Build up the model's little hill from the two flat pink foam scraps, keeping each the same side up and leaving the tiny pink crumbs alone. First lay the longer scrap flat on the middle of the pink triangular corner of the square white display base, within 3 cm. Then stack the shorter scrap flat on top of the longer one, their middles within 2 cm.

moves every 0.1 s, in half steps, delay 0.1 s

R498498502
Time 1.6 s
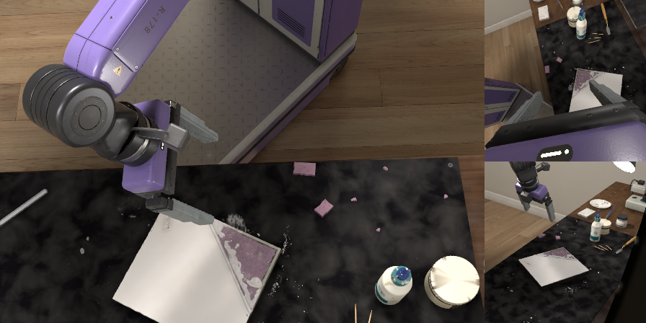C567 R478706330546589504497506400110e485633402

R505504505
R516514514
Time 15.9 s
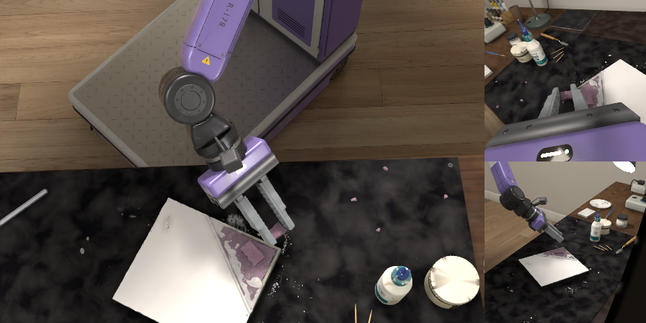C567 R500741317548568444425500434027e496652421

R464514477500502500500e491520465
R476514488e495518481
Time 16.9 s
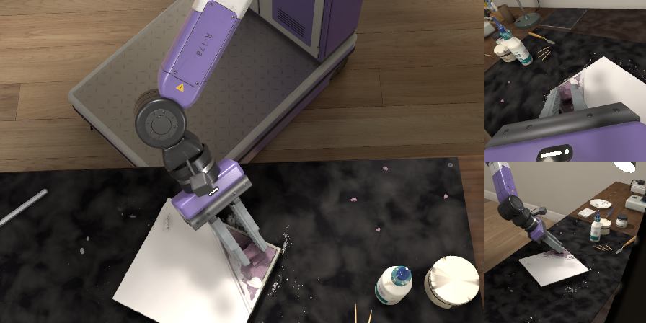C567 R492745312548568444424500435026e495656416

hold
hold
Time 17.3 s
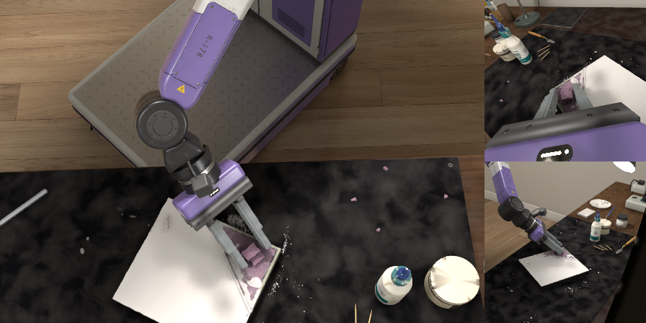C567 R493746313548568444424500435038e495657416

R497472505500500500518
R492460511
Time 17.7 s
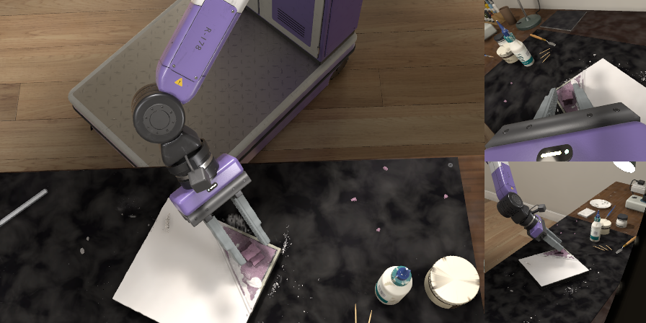C567 R492741314548568444424500435048e495653417

R474450530500500500523e498456514
R474458530
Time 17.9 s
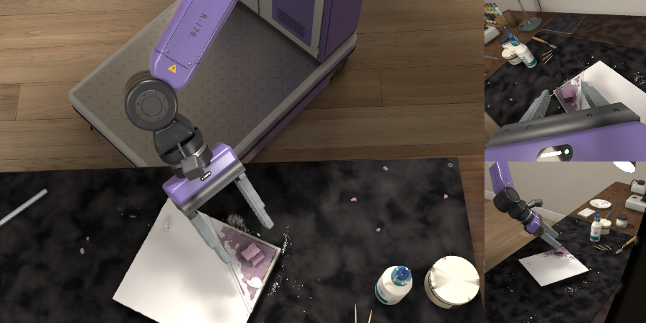C567 R489736316547568444424500435074e495649419

R476464526500500500518
R481476521
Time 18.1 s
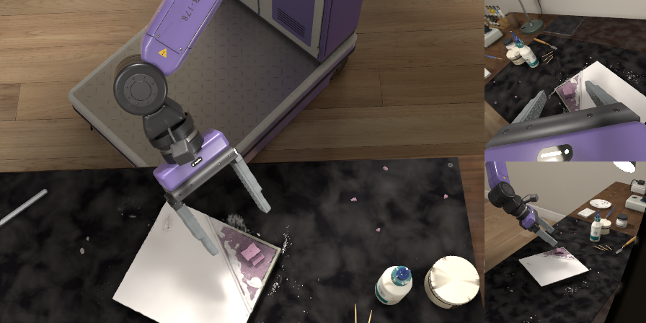C567 R487731319547568444424500435092e495645421

R487482518
R492488511
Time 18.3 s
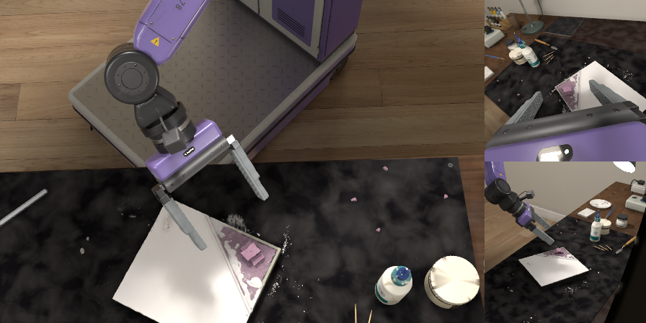C567 R485729322547568444424500435110e495643422

hold
hold
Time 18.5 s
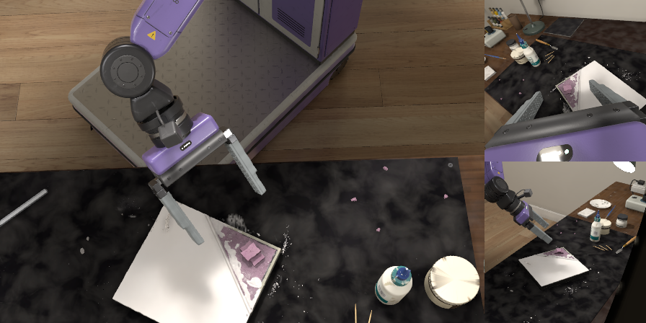C567 R484728323547568444424500435110e496642423

R498498500
hold
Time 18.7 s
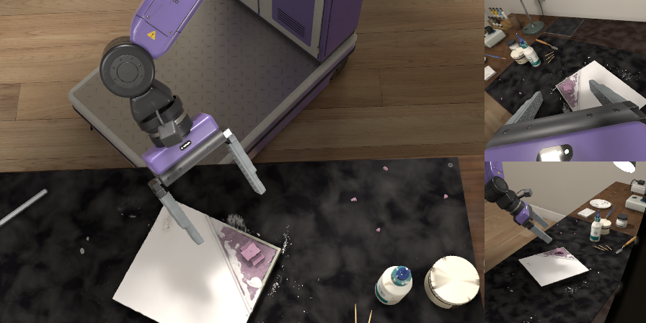C567 R484728323547568444424500435110e496642423

hold
hold
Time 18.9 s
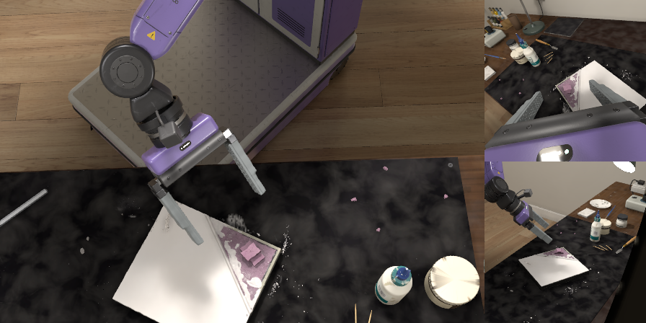C567 R484728323547568444424500435110e495642423

hold
hold
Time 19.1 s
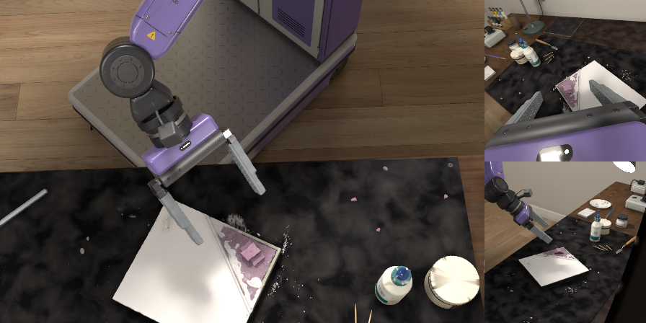C567 R484728323547568444424500435110e495642423

hold
hold
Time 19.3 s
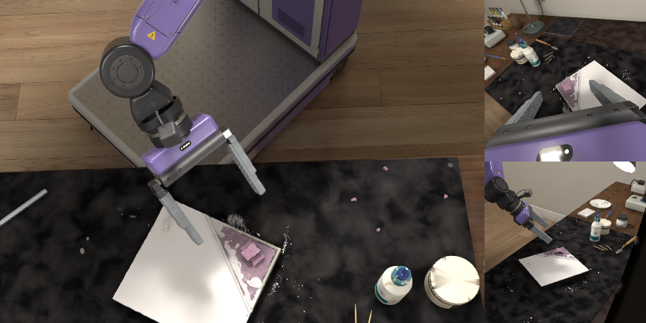C567 R484728323547568444424500435110e495642423

done
